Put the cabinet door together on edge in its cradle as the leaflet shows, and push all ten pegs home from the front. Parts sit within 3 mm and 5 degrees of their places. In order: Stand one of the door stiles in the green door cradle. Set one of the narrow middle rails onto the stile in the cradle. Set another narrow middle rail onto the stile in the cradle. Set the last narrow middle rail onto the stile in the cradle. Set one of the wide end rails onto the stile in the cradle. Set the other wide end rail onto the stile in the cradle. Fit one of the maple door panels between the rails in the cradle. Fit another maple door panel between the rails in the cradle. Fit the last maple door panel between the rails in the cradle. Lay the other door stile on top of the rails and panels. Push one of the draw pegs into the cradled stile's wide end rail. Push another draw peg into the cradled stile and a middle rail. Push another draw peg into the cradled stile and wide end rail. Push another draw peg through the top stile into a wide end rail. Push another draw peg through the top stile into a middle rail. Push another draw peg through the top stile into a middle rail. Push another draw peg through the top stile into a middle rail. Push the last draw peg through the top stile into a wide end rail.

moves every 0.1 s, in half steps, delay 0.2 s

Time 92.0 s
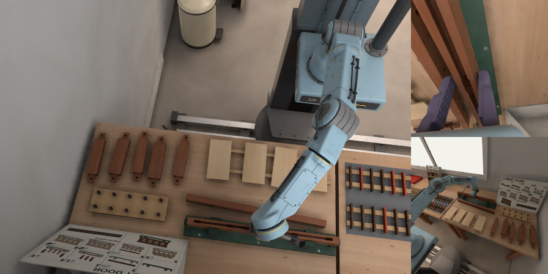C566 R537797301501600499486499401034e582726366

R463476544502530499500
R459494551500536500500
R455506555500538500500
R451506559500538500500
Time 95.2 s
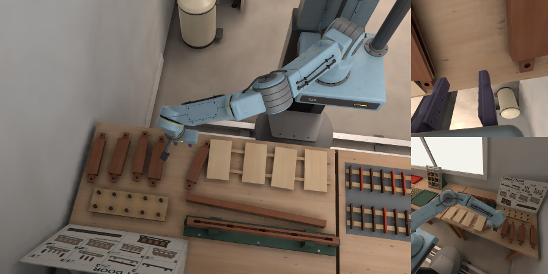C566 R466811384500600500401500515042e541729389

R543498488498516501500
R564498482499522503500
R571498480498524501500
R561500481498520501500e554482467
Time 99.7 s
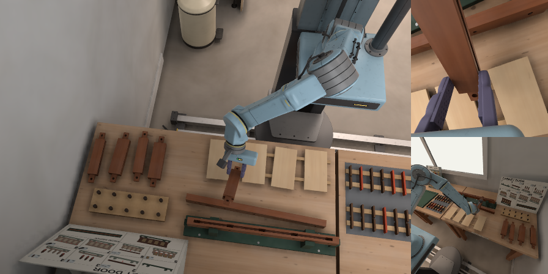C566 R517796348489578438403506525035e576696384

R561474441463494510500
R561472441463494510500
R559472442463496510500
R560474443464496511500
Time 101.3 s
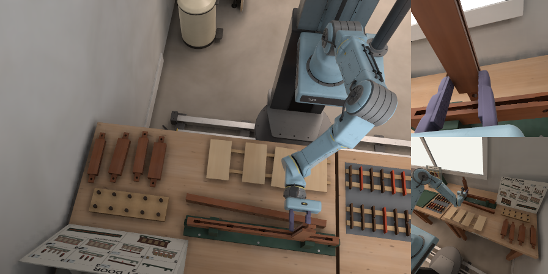C566 R559780300488500401401500512035e599710369

R498500501
hold
hold
R500500506497498499500
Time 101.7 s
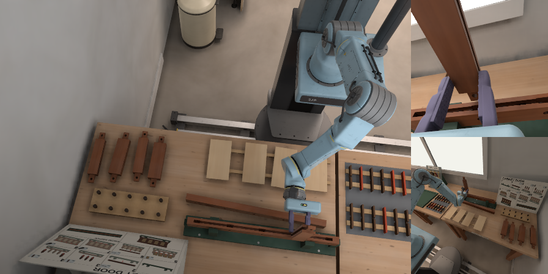C566 R559780300488500401401500512035e599710369

R500502513497496497500
R501502515497496497500
R501502515497498497500
hold
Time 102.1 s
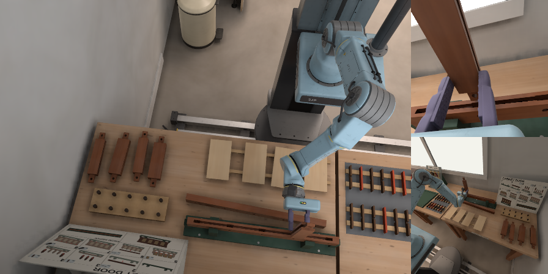C566 R559781302490498401401502510035e598710369

hold
hold
R500506500
R500512500498500501500
R500514500
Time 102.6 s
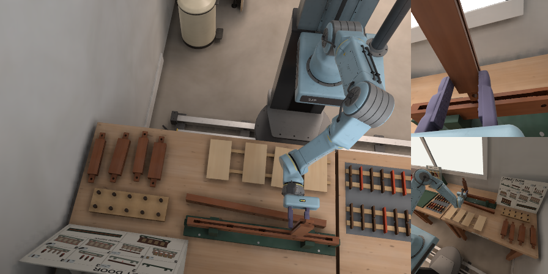C566 R559781303490498401401503510035e598711369

R502510499
R500506500
hold
R500500500
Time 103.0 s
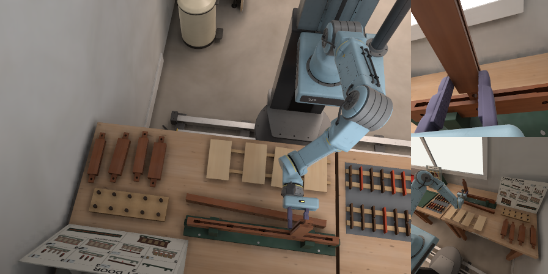C566 R559783303490497401401503510035e598713368

hold
R500502500
R500512500
R500520500
R500524500
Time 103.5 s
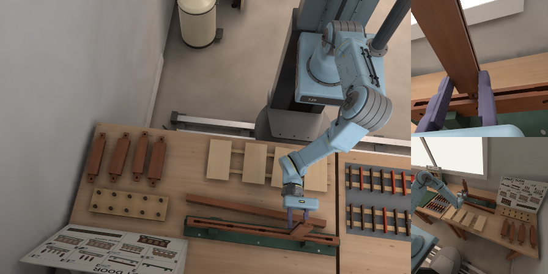C566 R559785303490497401401503510035e598714367

R500522500
R500520500
R500514500
R500508500
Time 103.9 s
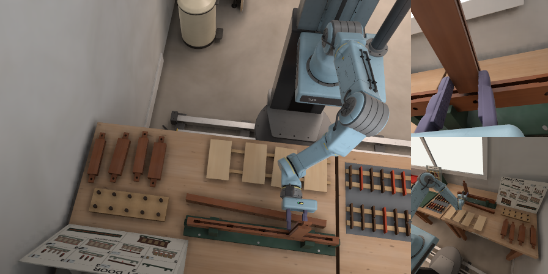C566 R559789303490497401401503510035e597718365

hold
hold
R502504499502500499515
R502504499502500499509
hold
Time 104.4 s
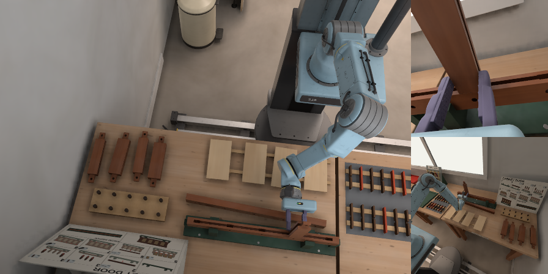C566 R559790303490496401401503510035e597719365

R500500500
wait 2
R497498499
R496496501
R497496516e506500500
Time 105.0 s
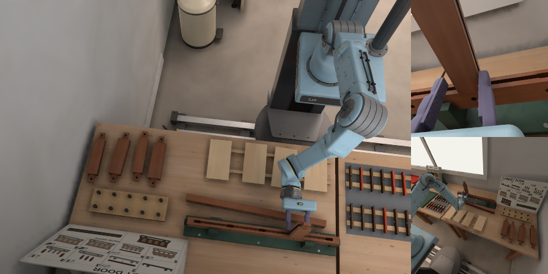C566 R559790303490497401401503510044e597719365

R501498532
R503498544
R505496547
R505498541
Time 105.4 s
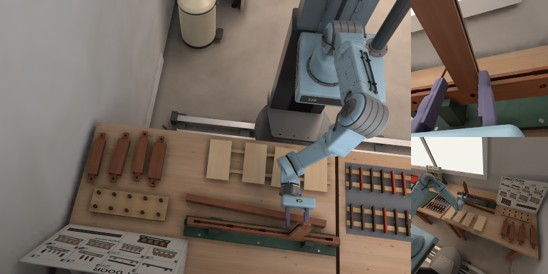C566 R559790307490497401401503510044e598718365

R504498528
hold
R500500504
hold
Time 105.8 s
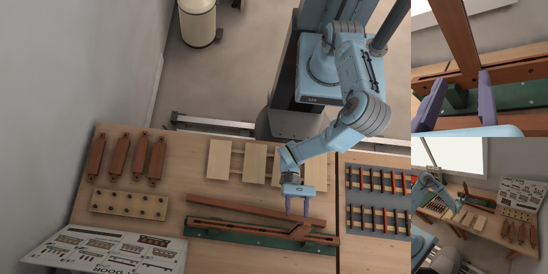C566 R559789315490497401401503510044e599718366

hold
B500499500
B500491500
B500477500
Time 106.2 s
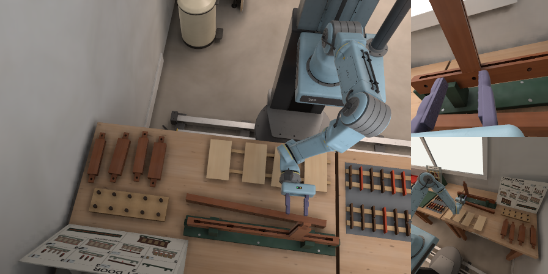C566 R559789315490497401401503510044e599718366

B500462500
R496500500 B501452500
B501449500
B500454500
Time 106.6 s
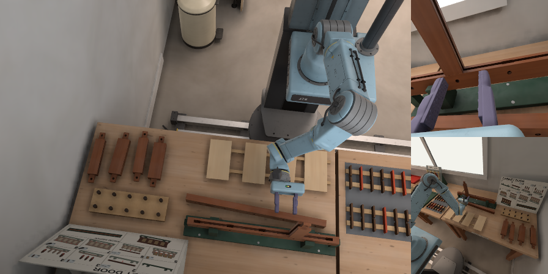C566 R545789317490497401401503510044e584718367

B500465500
B500481500
hold
hold
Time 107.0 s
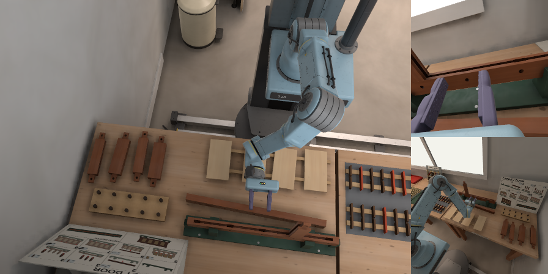C566 R529790319490497401401503510044e569718370

hold
hold
hold
hold
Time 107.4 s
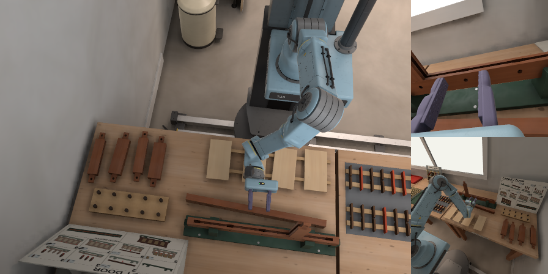C566 R530789319490497401401503510044e569718369

R481502511508500499503
R460506525518500497500
R439508538526500497500
R428510546533500496495
R417510552537500497500e454470526
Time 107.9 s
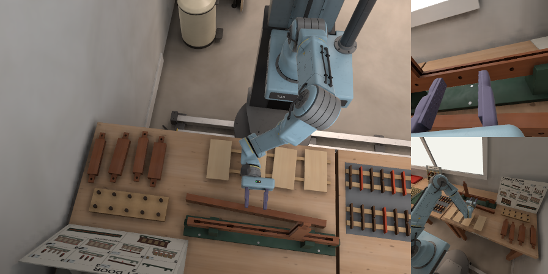C566 R524790323490506401401503510047e564714372

R418512554537498497500e460474524
R418512554537498497500e460478524
R416510555537500497500
R414508556539500496500
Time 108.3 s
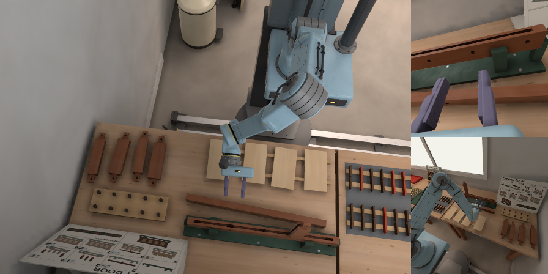C566 R507793333492532406400502509042e554708377

R417510557539500496500
R415510558539500496500
R417510557537500497500e466508511
R417510557537500497500e464518507
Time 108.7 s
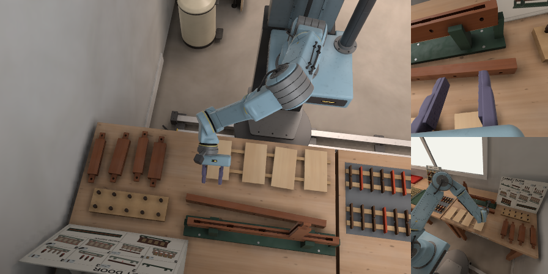C566 R488795345493558419400502509042e545706382

R418510556537500497500e462522506
R417508557537500497500e458526507
R417508557539500496500e455534506
R415508558539500496500e453540507
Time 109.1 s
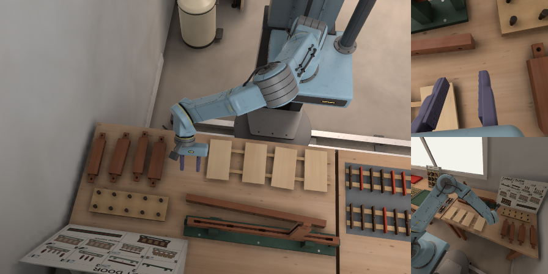C566 R470797357495578438400501509042e536711383

R419508558537498497500e450546508
R417508559537498497500
R417508559537500497500
R417508559537500497500
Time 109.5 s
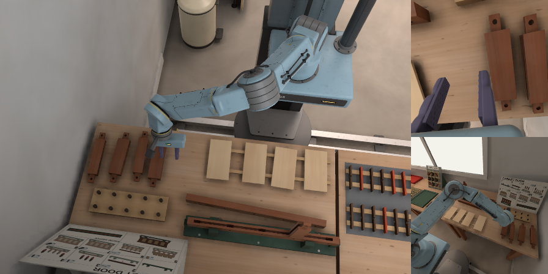C566 R451799370498593463400501508042e525720386

R419510558538498499500
R427528551533498498500
R441546541527500498500
R464550524515500499500
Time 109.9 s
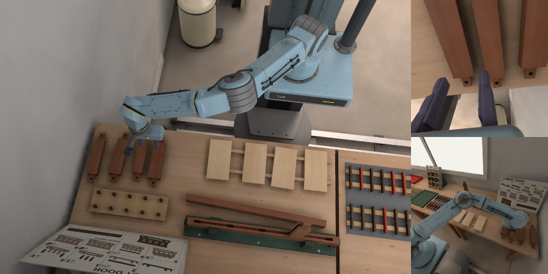C566 R433801382499600490400500508042e511734392

R486540509
R498522501501500502500
hold
R500500500500500500500
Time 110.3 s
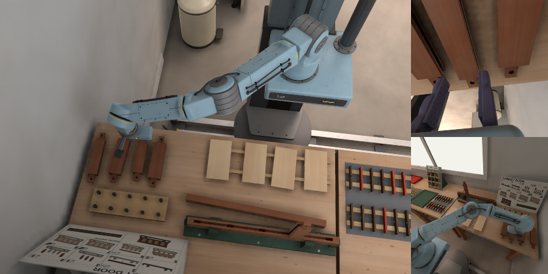C566 R427810386500600500400500508042e506743395

hold
hold
R503512503497500499500
R505526507495502498500
R505536507497502497500
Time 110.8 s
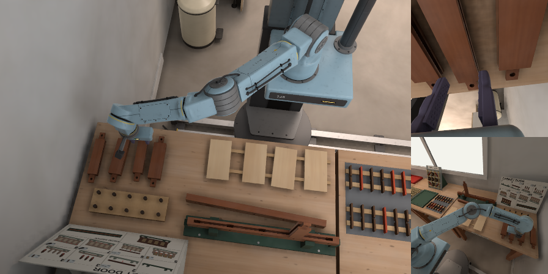C566 R427811387500600500400500508042e505743395

R503538501
R504532499
R504522499e504516494
R503512501e506514493
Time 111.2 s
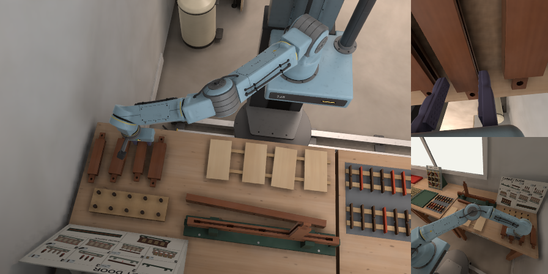C566 R428819387502600498400502509042e505747395

Re503508497
hold
R500498500500500500460
R499500498500500500460
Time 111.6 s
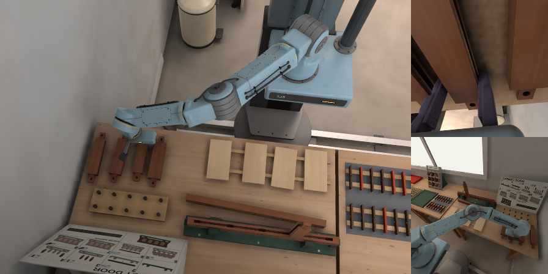C566 R428821388502600498400502509042e505748394

R500500500500500500460
hold
hold
hold
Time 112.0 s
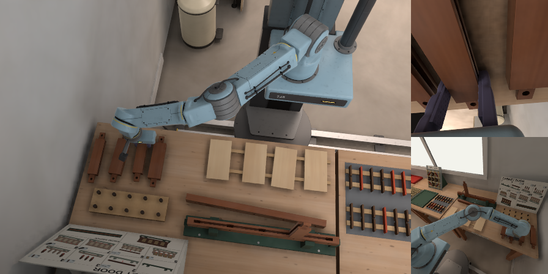C566 R428821387502600498400502509036e505748394

R500498500
R500484500
R499468498
R499456498
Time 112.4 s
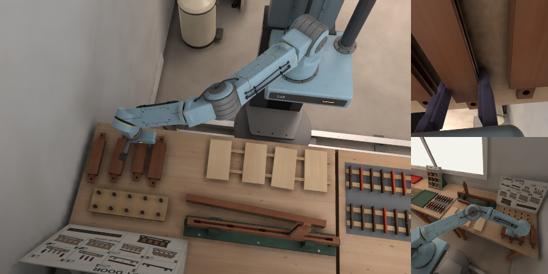C566 R428820388502600498400502509035e505748394

R500454500
R500460500
R502472499
hold
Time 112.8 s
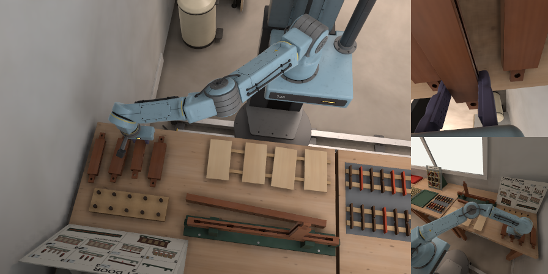C566 R428810387502600498400502509035e506742395

R500496500
hold
hold
R523494483489500500500
R548488463478500500500
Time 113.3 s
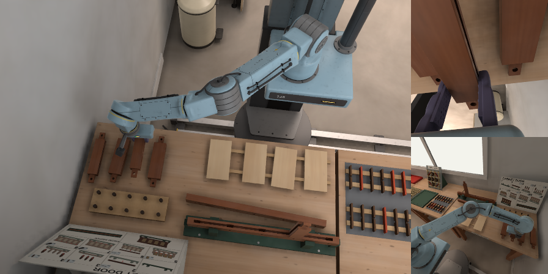C566 R428809387502600498400502509035e506741395

R565482450475500501500
R570480448470498500500
R580478440466498500500
R587476435463500499500e560436478
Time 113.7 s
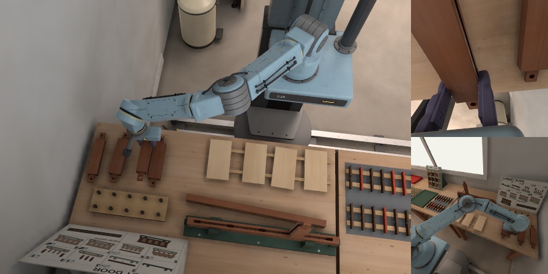C566 R439806379502599483400503508035e516729388

R588476433463500499500e559442482
R590474432461498500500e556442490
R589474435462498501500
R589474435462500501500
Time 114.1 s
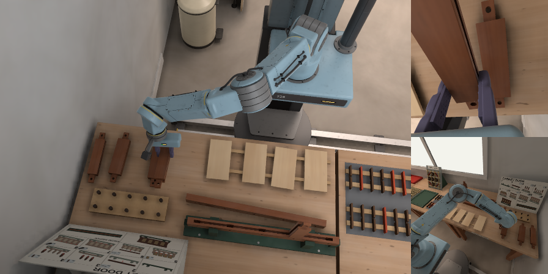C566 R458801366502590457400505506035e530716385

R587474435464500501500
R587474435464500501500
R590474432462500501500
R589474435461502504500e550476492
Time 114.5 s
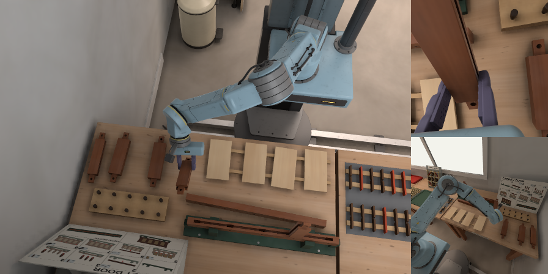C566 R477795352501575434400506505035e540705384

R588472437463502505500e551484487
R587472435463502505500e553488487
R587472435462504506500e552494485
R588472437462504506500e556502483
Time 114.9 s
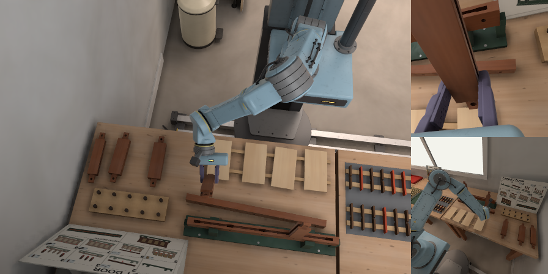C566 R497789338499553415400505504035e552701382

R588472437462504508500
R586472438462506508500
R585472436464506507500
R581474436466506506500
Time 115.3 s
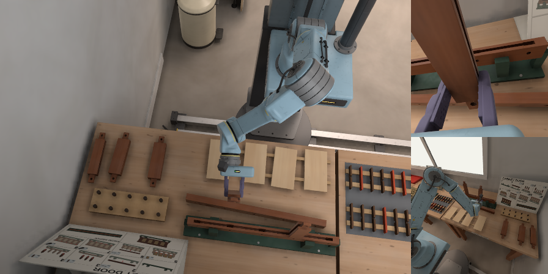C566 R516783325494527404400502507035e565702379

R565486429470504505500
R546498423478504504500
R521506437488502502500
R507506457
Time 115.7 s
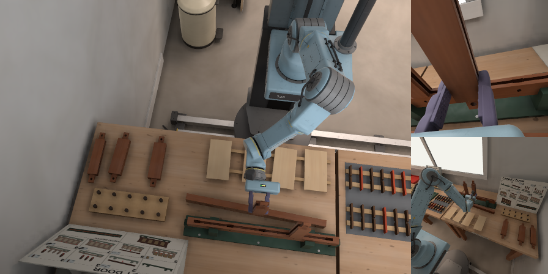C566 R531779310489504401401500511035e575708374

R499504479
R498502494500500500500
hold
hold
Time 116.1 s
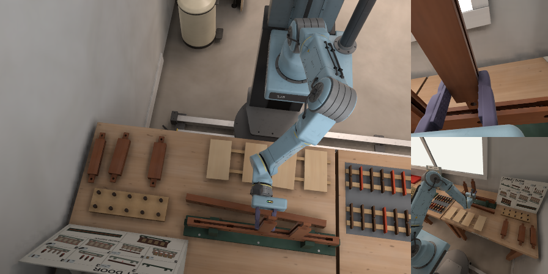C566 R533780302488500401401500512035e575710372

R499502503498502501500
R500502506498506501500
R500506506498508501500
R500508504498506501500
R501510502
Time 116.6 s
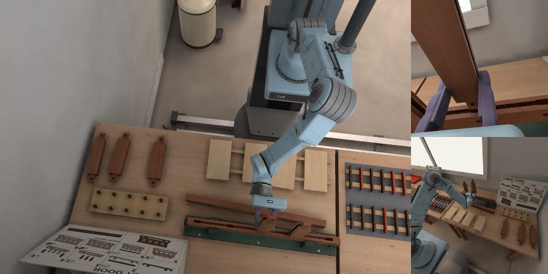C566 R533780303485499401401500515035e576711372

R502510499
R500506500
hold
hold
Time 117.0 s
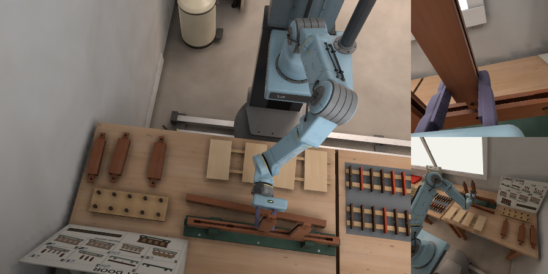C566 R533782303483498401401500517035e577713371

hold
R501512502
R500522500e507522489
R501532502
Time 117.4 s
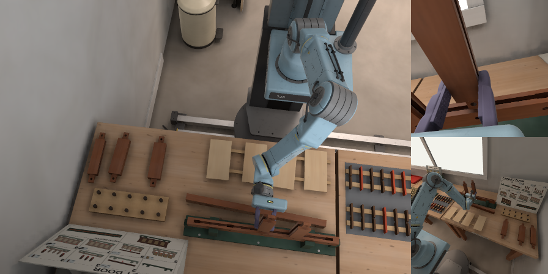C566 R533783303483498401401500517035e577713371

R503540501
R502546499
R501524497
R501506502
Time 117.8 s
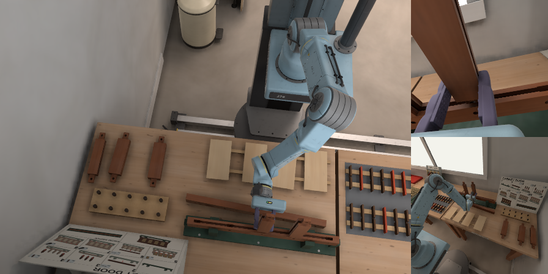C566 R533789303484498401401500516035e577718369

hold
hold
hold
hold
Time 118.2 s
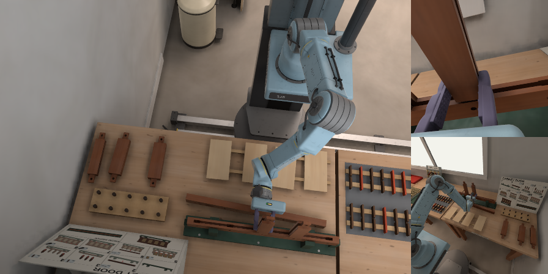C566 R533790303483498401401500517035e577719368

hold
hold
hold
hold
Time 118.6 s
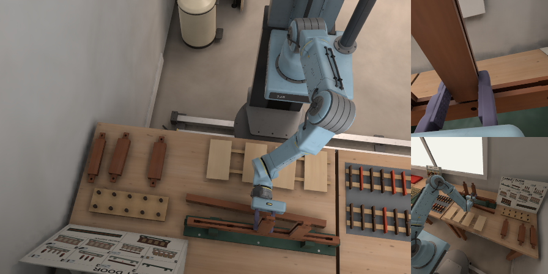C566 R533789303483498401401500517035e577719368

R501500502500500500515
R501500502500500500509
hold
hold
hold
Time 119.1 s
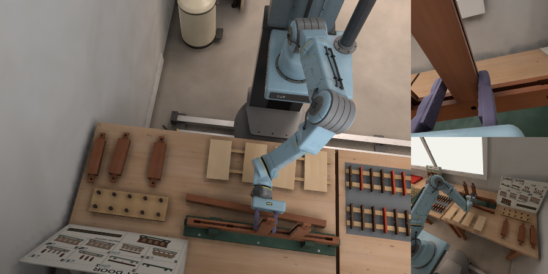C566 R533789303483498401401500517044e577719368

hold
hold
hold
hold
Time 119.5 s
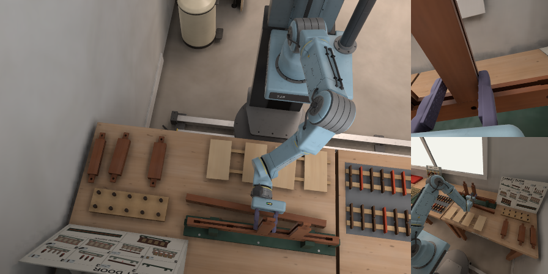C566 R533789303483498401401500517044e577719368

hold
R497500499
R496500501
R499500515
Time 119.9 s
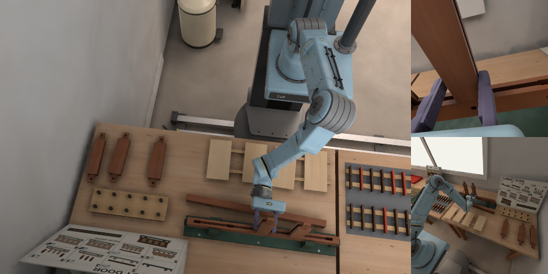C566 R533789303483498401401500517045e577719368

R504498533
R508496544
R509496548
R506496538
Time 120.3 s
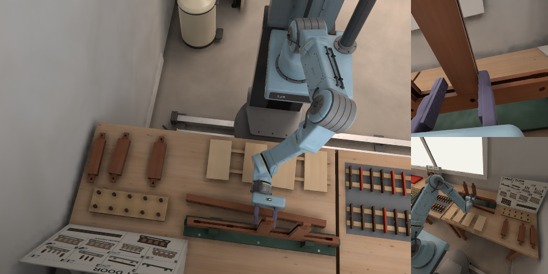C566 R534789309483499401401500517044e578718369

R503498526
R501500515
R501500504
hold
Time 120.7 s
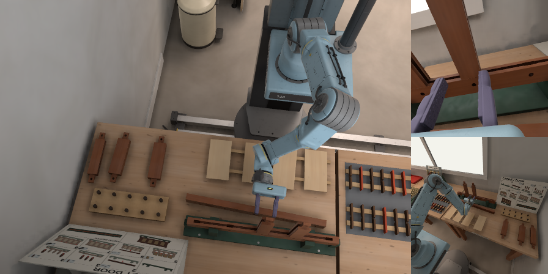C566 R535789316483498401401500517044e579717369

hold
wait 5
R500502500 B500497500
B500486500
B500471500
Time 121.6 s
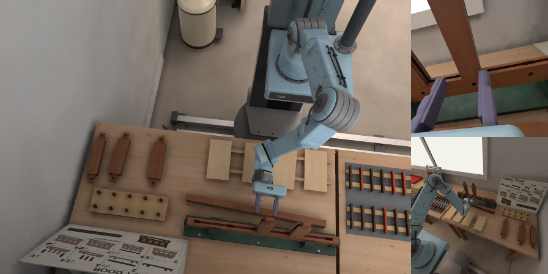C566 R535789316483498401401500517045e579718369

B500457500
B501448500
B501446500
R499500498 B500448500
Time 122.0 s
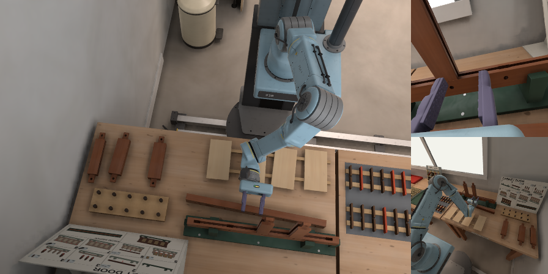C566 R518789318483498401401500517044e563718371

B500456499
B500468499
B500484500
hold
